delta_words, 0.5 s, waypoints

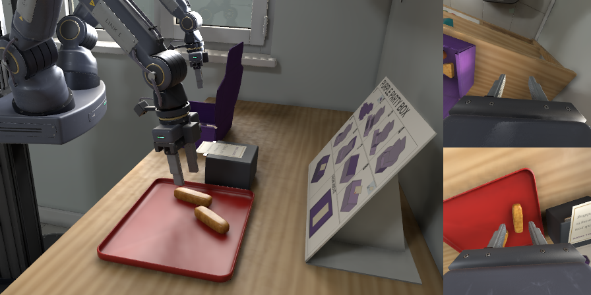R -59 366 738, 19 98 0, 44 -9 90, 49. L -66 328 1432, 17 99 0, -3 0 100, 50. Base. Camera 437, 2 38 93, 100 -5 0

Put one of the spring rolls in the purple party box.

R right 10 down 47 near 1 tipaway 0 close 3 L right 0 tipaway 0
